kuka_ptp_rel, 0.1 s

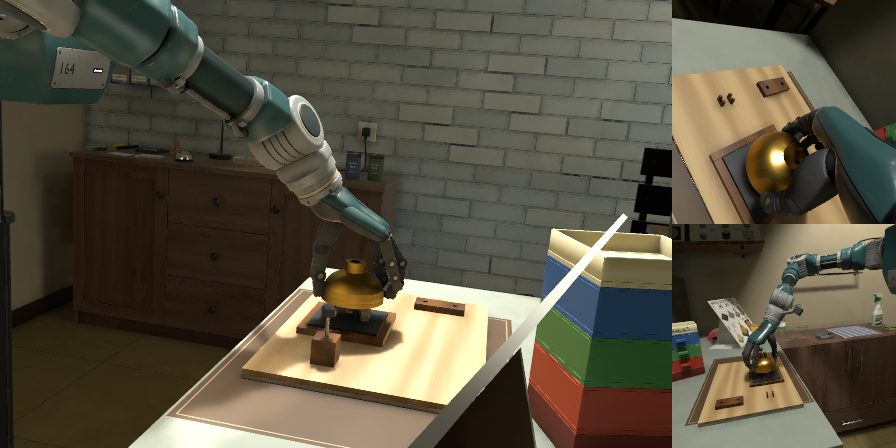R joints 90 41 -116 104 -130 37 -125, 557 -62 67, 0 0 -100, 86 52 0, 75, tips 15 6 125, 21 97 127, 4 95 126, -13 93 121, -28 94 107. Torso joints 761. Base. Camera 714 -890 321, -21 96 -20, 97 23 8

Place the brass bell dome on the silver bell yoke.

GRIP(60.5)
